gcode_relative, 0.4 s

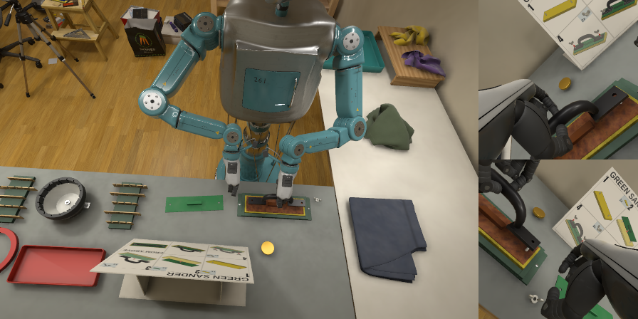R 429 -115 921, 0 0 -100, 100 0 0, 17, tips 17 25 106, 17 70 108, 6 44 74. L 479 56 943, 0 0 -100, -100 0 0, 7, tips 17 -30 107, 18 -60 109, 6 -45 63. Base. Camera 881 -130 1857, -52 3 -85, -4 100 6

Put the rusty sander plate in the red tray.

T1 G91 G1 X0.0 Y0.0 Z0.0 A0.0 B0.0 C0.0 S17.3
T2 G91 G1 X-6.3 Y14.7 Z13.7 A0.0 B0.0 C0.0 S0.0
